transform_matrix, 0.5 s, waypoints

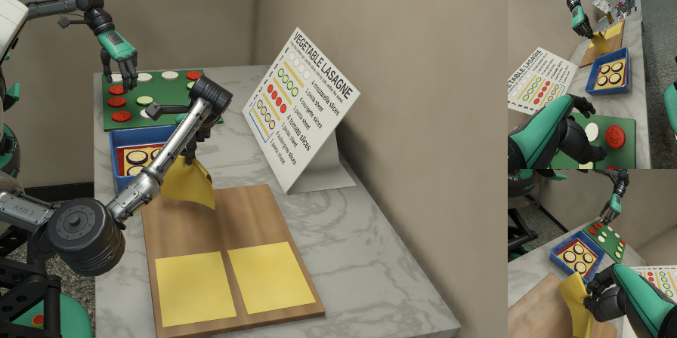R 504 -131 143, 0 -1 -100, -7 100 -1, 0, tips 18 38 123, 24 54 124, 6 46 125, -10 43 56, -22 42 51. L 399 302 123, 1 -1 -100, -57 82 -1, 61, tips 15 -8 124, 24 -85 125, 6 -85 125, -10 -40 66, -21 -40 59. Base. Camera 317 -1045 771, 28 77 -57, 95 -30 6
right matrix: -0.998 -0.066 0.004 0.504 -0.066 0.998 -0.012 -0.131 -0.003 -0.013 -1.000 0.143; gripper: 0.000; thumb: 0.018 0.038 0.123; index: 0.024 0.054 0.124; middle: 0.006 0.046 0.125; ring: -0.010 0.043 0.056; little: -0.022 0.042 0.051
left matrix: -0.822 -0.570 0.006 0.399 -0.570 0.821 -0.013 0.302 0.003 -0.014 -1.000 0.123; gripper: 0.061; thumb: 0.015 -0.008 0.124; index: 0.024 -0.085 0.125; middle: 0.006 -0.085 0.125; ring: -0.010 -0.040 0.066; little: -0.021 -0.040 0.059
base: 0.000 0.000 0.000

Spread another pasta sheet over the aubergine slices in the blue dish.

right matrix: -0.993 -0.118 -0.004 0.447 -0.118 0.993 -0.012 -0.101 0.005 -0.011 -1.000 0.142; thumb: 0.019 0.060 0.113; index: 0.021 0.044 0.120; middle: 0.004 0.034 0.117; ring: -0.011 0.043 0.056; little: -0.021 0.041 0.051
left matrix: -0.822 -0.570 0.005 0.399 -0.570 0.822 -0.012 0.302 0.002 -0.013 -1.000 0.123; gripper: 0.062; little: -0.022 -0.040 0.058
